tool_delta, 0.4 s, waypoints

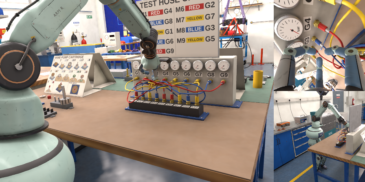R 59 214 1144, 3 74 67, -66 52 -54, 24, tips 0 -18 133, 18 13 133, -16 10 132. Base. Camera 1179, -2 25 97, 100 9 0

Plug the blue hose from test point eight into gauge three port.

R487515408500500500497t500499500i498497500m499501500 B500500500
